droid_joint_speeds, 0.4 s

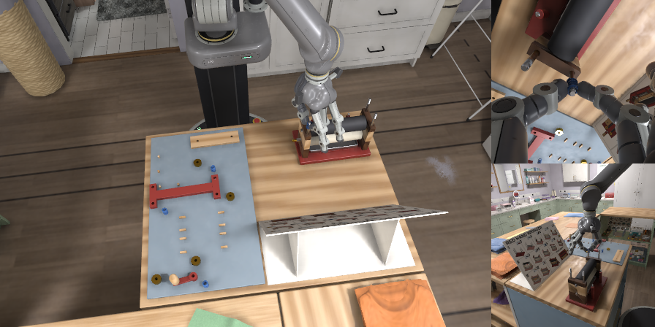R joints 8 22 44 113 -38 59 3, 484 238 191, 4 0 -100, 87 50 3, 8, tips 0 -18 174, 30 95 176, 0 14 176, -30 95 176. Torso joints 806. Base. Camera 1158 -5 1055, -54 4 -84, 13 99 -4

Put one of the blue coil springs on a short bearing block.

[-0.06, 0.09, -0.06, 0.05, -0.05, -0.13, 0.12, 1.00, 0.000, 0.000, 0.000, 0.000, 0.000, 0.000, 0.000, 0.000, 0.000, 0.000, 0.000, 0.000, 0.000, 0.000, 0.000, 0.000]
